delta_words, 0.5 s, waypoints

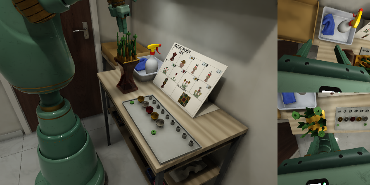R -78 212 928, 13 99 9, 59 0 -81, 31. L -119 232 1295, 35 93 16, 42 0 -91, 70. Base. Camera 1393, 1 53 84, 100 -1 0

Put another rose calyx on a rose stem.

R right 42 down 43 near 92 tipaway 0 L right 0 ccw 1 B500500500
